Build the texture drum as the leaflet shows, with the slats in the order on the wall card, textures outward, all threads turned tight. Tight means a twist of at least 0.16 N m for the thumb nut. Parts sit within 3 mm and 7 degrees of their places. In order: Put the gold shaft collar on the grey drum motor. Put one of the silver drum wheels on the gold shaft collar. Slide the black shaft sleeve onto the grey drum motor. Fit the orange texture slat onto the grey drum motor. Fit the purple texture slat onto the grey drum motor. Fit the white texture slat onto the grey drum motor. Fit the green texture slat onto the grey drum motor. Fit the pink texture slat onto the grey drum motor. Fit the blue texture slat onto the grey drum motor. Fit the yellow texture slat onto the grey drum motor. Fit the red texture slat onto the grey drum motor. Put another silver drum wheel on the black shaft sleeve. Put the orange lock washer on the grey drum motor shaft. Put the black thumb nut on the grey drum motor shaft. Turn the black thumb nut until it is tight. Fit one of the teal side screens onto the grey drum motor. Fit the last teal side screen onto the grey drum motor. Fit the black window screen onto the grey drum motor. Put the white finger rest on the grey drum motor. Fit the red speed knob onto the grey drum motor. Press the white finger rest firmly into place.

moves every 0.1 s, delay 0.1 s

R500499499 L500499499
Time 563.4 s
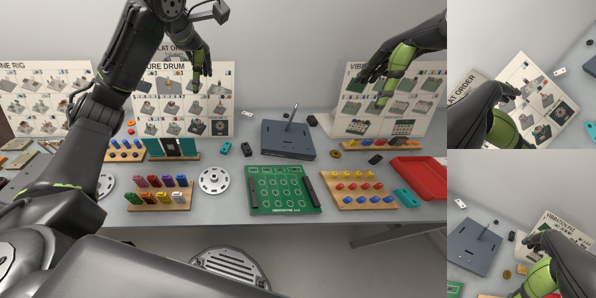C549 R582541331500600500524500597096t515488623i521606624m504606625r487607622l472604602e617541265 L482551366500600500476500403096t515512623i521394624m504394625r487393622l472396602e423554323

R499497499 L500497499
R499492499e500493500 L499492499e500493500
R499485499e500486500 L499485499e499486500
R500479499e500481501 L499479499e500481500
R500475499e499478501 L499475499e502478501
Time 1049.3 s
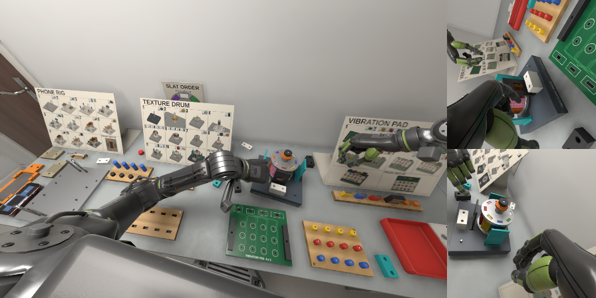C549 R605603326493600495438500578009t516535625i523559626m506558625r490540566l479539560e630558237 L524621323506586551401500511048t515496625i515410625m506456574r490460566l479461559e431611297

L458495514496489500500t500489500i500512500
L459495515496489500500t500499500i500501500
L461496515496489500500t500495499i500506499m500500499r500499499l500500499e474493492
L460496515496489500500t500498500i500503500m500501500r500499500l500501500e474492490
L459496514496489500500t500497500m500501500l500500501
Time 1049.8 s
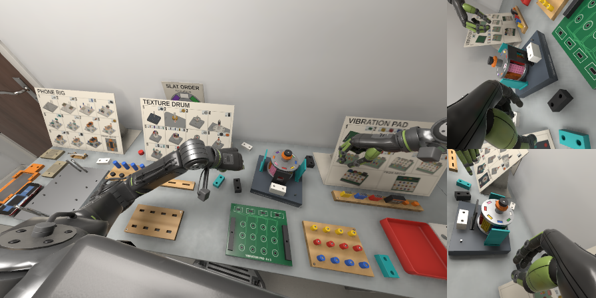C549 R605603326493600495438500578009t516535625i523559626m506558625r490540566l479539560e630558237 L502619331496590544400500490033t515487624i515421625m506456574r490460566l479461559e415608294

L459497514496488500500t500497500i500503500m499500500l500500501
L457498514496488499500t501490499i501510499m500500498r500500498l500499498
L456498513496488499500t500499500i500499500m500499500r500501500l500500499
L455498513497487499500
L456499512497486499500l500500501
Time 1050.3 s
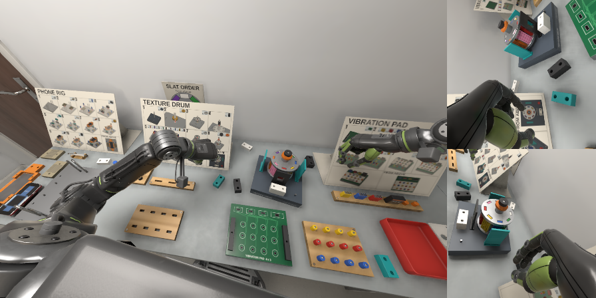C549 R605604326493600495438500578009t516535625i523559626m506558625r490540566l479539560e630559237 L479618338489593535405500469020t516478624i516430625m506457573r490460565l478461558e398601287

L455499511497486499500m500500501
L455500509497486499500
L456500508497486498500e478483480
L456500508497486498500
L457500509497486498500
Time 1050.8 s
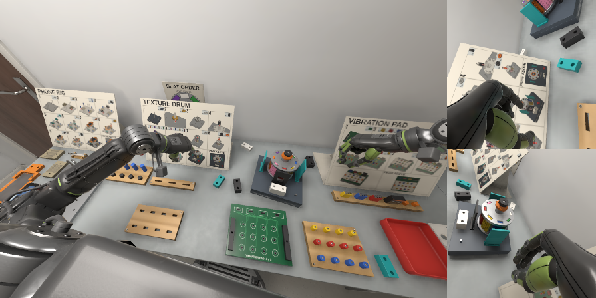C549 R605604326493600495438500578009t516535625i523559626m506558625r490540566l479539560e630558237 L455618344483595526417500445027t515482624i515424625m506456574r490460566l478461559e383590276

L456499509498485498500
L456500508498485499500e487484482
L456500508498486499500e491491483
L456499508498486498500e495497484
L456499509498486498500
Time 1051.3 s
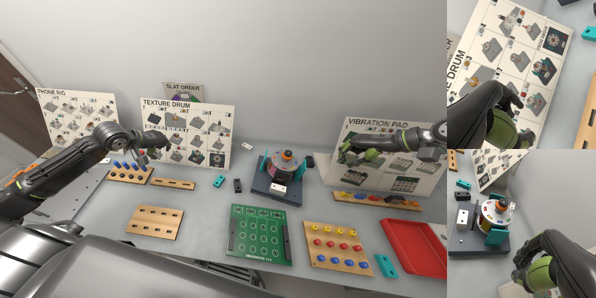C549 R605604326493600495438500578009t516535625i523559626m506558625r490540566l479539560e630559237 L431618349482597516435500424027t515482624i515424625m506456574r490460566l478461559e375581266

L456500509498486497500
L457501508498485497500
L457501508498485498500
L458501509499486498500
L460502510499486498500
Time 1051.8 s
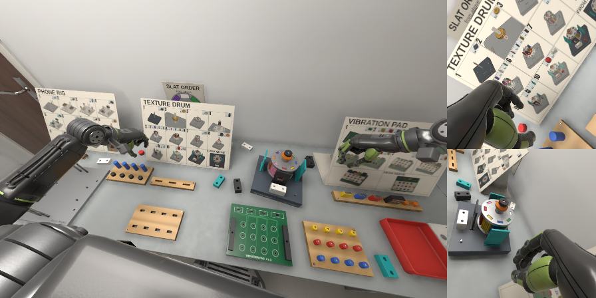C549 R605604326493600495438500578009t516535625i523559626m506558625r490540566l479539560e630559237 L407619353484598507458500409027t515482624i515424625m506456574r490460566l478461559e375583260

L467504512499486499500
L475505514500487499500
L483508518500488499500
L489510522500488500500
L494511525501487500500
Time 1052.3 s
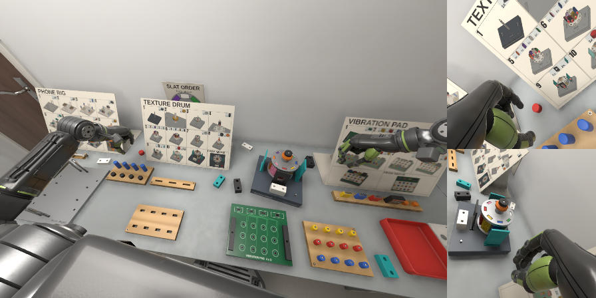C549 R605604326493600495438500578009t516535625i523559626m506558625r490540566l479539560e630559237 L391623361487599502482499402027t515482624i515424625m506456574r490460566l478461559e376583263

L498513526501488500500
L501514522501490500500
L502513517501492501500
L502514510500495501500
L501514505500498500500
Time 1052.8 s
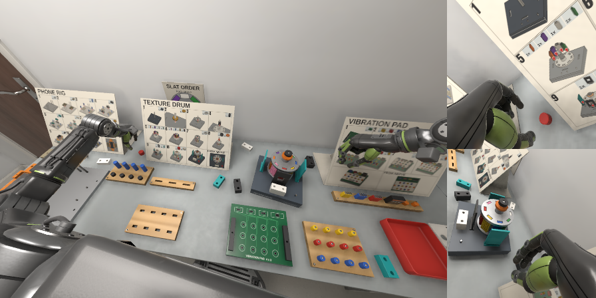C549 R605604326493600495438500578009t516535625i523559626m506558625r490540566l479539560e630559237 L389630373487599499502500400027t515482624i515424625m506456574r490460566l478461559e382588275

L501515502501499500500
L501514500
L502508499
L501502499
hold
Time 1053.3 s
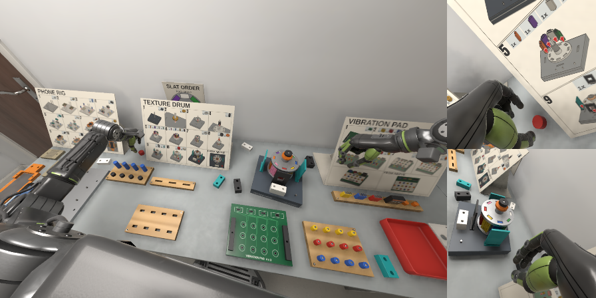C549 R605604326493600495438500578009t516535625i523559626m506558625r490540566l479539560e630559237 L389638375486599499505500400027t515482624i515424625m506456574r490460566l478461559e385592276

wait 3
L501499498
hold
hold
L500498499
hold
hold
Lt500503501i500495501m500500504
Lt500512501i502488501m499497520
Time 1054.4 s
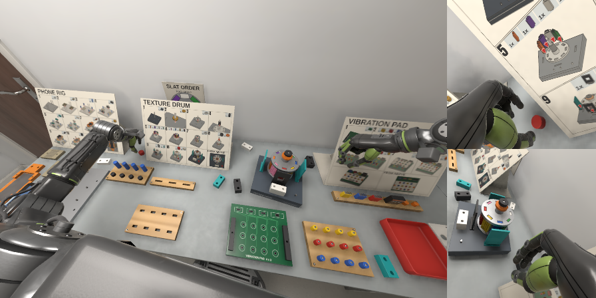C549 R605604326493600495438500578009t516535625i523559626m506558625r490540566l479539560e630559237 L390638375486599499505500400027t515482624i515424625m506456574r490460566l478461559e385592276

Lt500522500i504477500m499476541
Lt500524498i505478498m500446543
Li506485498m500449528
Lt500509498i505493498m501464508
Lt500504499m501483500
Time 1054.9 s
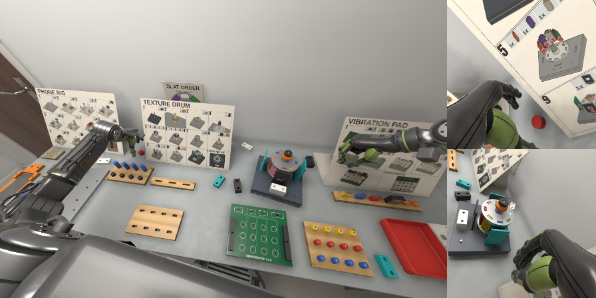C549 R605604326493600495438500578009t516535625i523559626m506558625r490540566l479539560e630559237 L390638375486599499505500400089t515508624i521397625m505410625r490460566l478461559e385592276

hold
hold
hold
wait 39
L500503499t500484501i500508500m500511500
L501507499t500483501i500510500m500512500
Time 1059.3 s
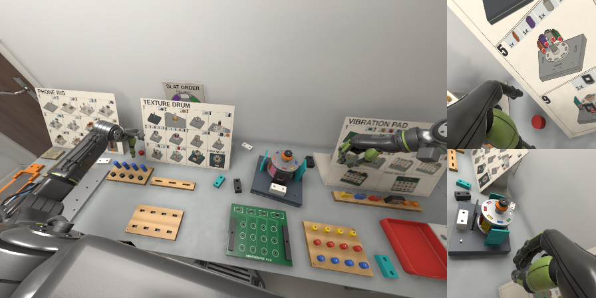C549 R605604326493600495438500578009t516535625i523559626m506558625r490540566l479539560e630559237 L390638375486599499505500400096t515512623i524398626m506394625r490460566l478461559e385592276

L501509499t500486500m500512500
L501509499t500487500i500509499m500512500
L500509499t500486500i500510499m500512500
L500508499t500492500i500511500m500512500
L500506499t500496500i500511500m500511500
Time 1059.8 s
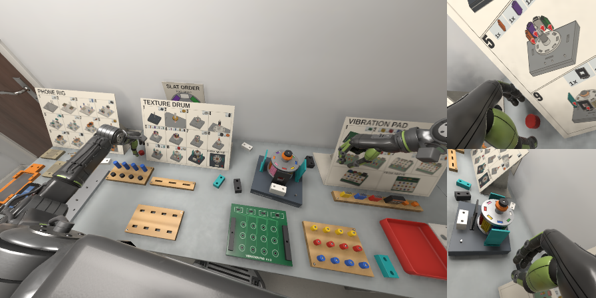C549 R605604326493600495438500578009t516535625i523559626m506558625r490540566l479539560e630559237 L390643375486599499505500400059t515488624i523414625m506414625r490460566l478461559e386594276

L500505499t500498500i500505500m500505500
L500504499t500497500i500504500m500504500
L501504499t500499500i500501500m500501500
L501504499t500494499i500504499m500504499r500499498l501500499
L500504499t500498500i500501500m500501500r500499500l501500500
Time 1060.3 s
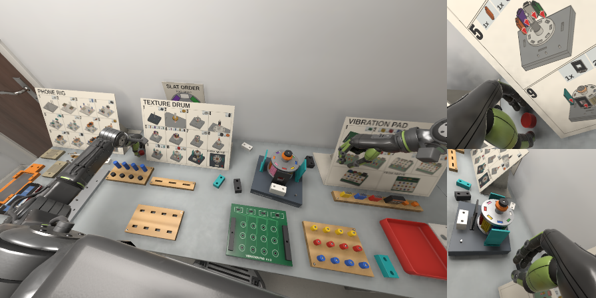C549 R605604326493600495438500578009t516535625i523559626m506558625r490540566l479539560e630559237 L390647375486599499505500400043t515482624i523424625m506424625r490460566l478461559e387595276

Lt500493499i500504500m500504499r500500499l500500499
Lt500502501i500499501m500499501r500500501l500500501
hold
hold
Lt500495500i500506500m500505500
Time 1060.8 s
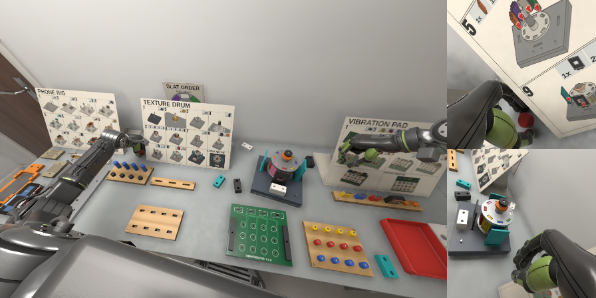C549 R605604326493600495438500578009t516535625i523559626m506558625r490540566l479539560e630559237 L390648375486599499505500400039t515480624i523426626m506425625r490460566l479461560e387596276

Li500506500
Lt500494500i500506500m500506500
Lt500495500i500506500m500506500
Lt500496500i500506500m500506500
Lt500495500i500506500m500506500
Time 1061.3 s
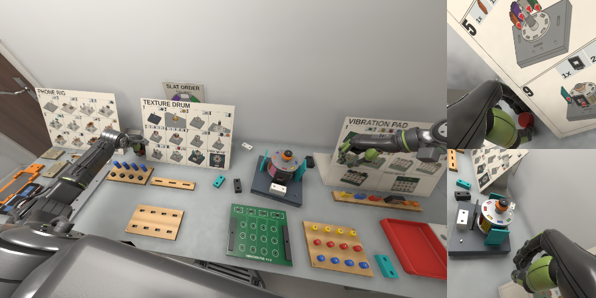C549 R605604326493600495438500578009t516535625i523559626m506558625r490540566l479539560e630559237 L390648375486599499505500400026t515474625i524433626m506432626r490460566l479461560e387596276

Lt500498500m500506500
Lt500500499i500501500m500506500
Lt500493498i499504498m500502498l500500499
Lt501486497i499507498m500503498r500500497l500500497
Lt501485496m500503497
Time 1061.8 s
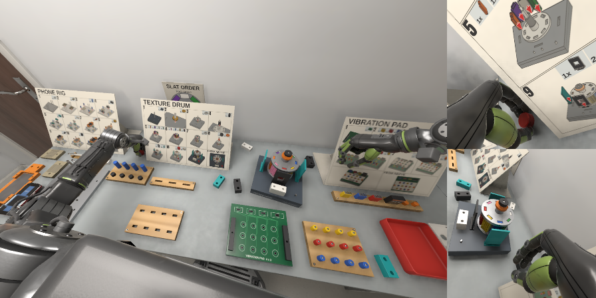C549 R605604326493600495438500578009t516535625i523559626m506558625r490540566l479539560e630559237 L390648375486599499505500400021t515474624i524438626m506438626r490460566l479461560e387596276

Lt502487497m500505498r500500497l501500497
Li499507498r500500497l501499498
Ll501499498
Lr499500497l500500498
Lr499500497l500500498
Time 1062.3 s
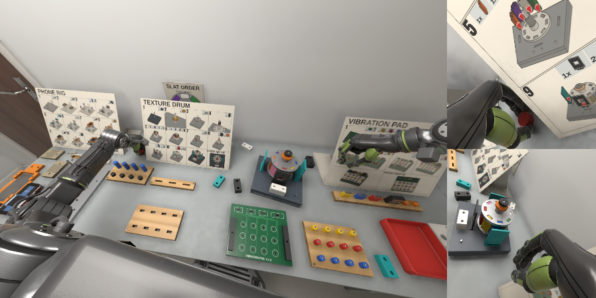C549 R605604326493600495438500578009t516535625i523559626m506558625r490540566l479539560e630559237 L390648375486599499505500400019t515471624i524437626m506437625r491460561l479460555e387596276

L500495499t501487497i499508498l500500498
L500492499m500506498r500499497l500499498
L500491499t502487496l500499498
L500491499t502486496i498508497
L500490499m499507497r500499499l500499499
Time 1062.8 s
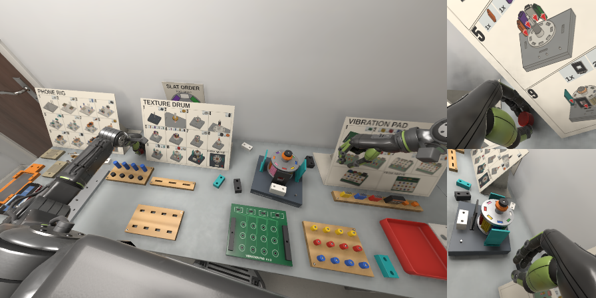C549 R605604326493600495438500578009t516535625i523559626m506558625r490540566l479539560e630559237 L390645375486599499505500400019t515471624i525438626m507437625r490459557l478459552e387595276

L500488499
L500485499t502485496r500498499
L500483499
L500483499
L500485500i498509497
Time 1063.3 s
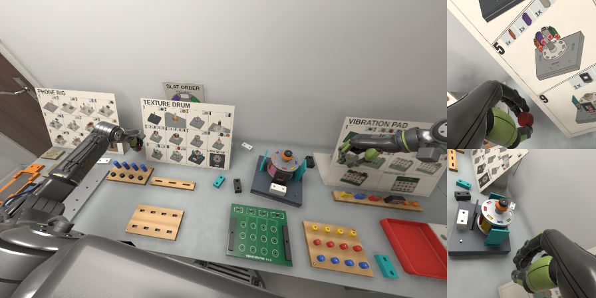C549 R605604326493600495438500578009t516535625i523559626m506558625r490540566l479539560e630559237 L390638375486599499505500400018t515471624i524438626m506438625r490457556l478458551e385592276

L500491499t502484495
hold
L500499499
hold
L501498498
L502494492500502500500
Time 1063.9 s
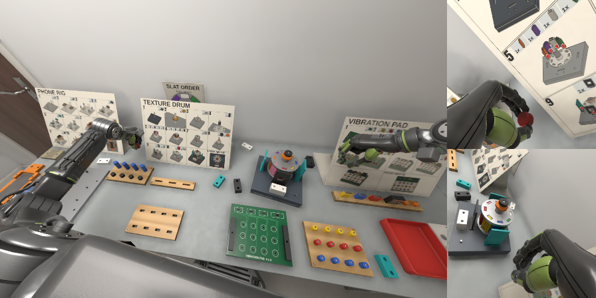C549 R605604326493600495438500578009t516535625i523559626m506558625r490540566l479539560e630559237 L390635375486599499505500400018t515471624i523438626m506438625r490457556l478458551e384591276

L503490484500504500500
L505486477500505500500
L507484472500506500500
L508483470500507500500
L508483471500508500500
